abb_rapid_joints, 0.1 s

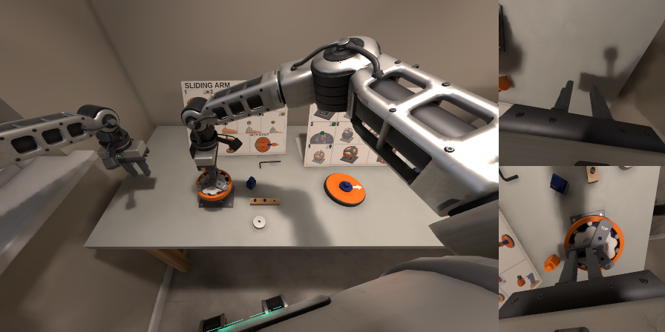R joints 94 4 -115 74 -78 68 168, 474 10 113, 0 0 -100, -98 21 0, 17. L joints 84 35 -102 66 -88 74 -158, 550 250 92, 0 0 -100, 15 99 0, 32. Torso joints 460. Base. Head -14 49. Camera 116 -19 530, 64 -16 -75, -25 -97 0
T_ROB_R: MoveAbsJ [94.4,4.5,-115.1,73.9,-78.4,67.6,168.5], vmax, fine, tool0;
T_ROB_R: g_MoveTo 16.8;
T_ROB_L: MoveAbsJ [83.7,34.8,-102.0,65.7,-88.4,73.8,-157.5], vmax, fine, tool0;
T_ROB_L: g_MoveTo 32.4;
Set_torso [459.7];
Set_base [0.0,0.0,0.0];
Set_head [-14.3,48.7];

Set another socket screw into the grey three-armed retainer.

T_ROB_R: MoveAbsJ [95.3,5.0,-114.3,74.6,-78.0,68.7,164.8], vmax, fine, tool0;
T_ROB_L: MoveAbsJ [83.7,34.8,-102.0,65.8,-88.4,73.8,-157.5], vmax, fine, tool0;
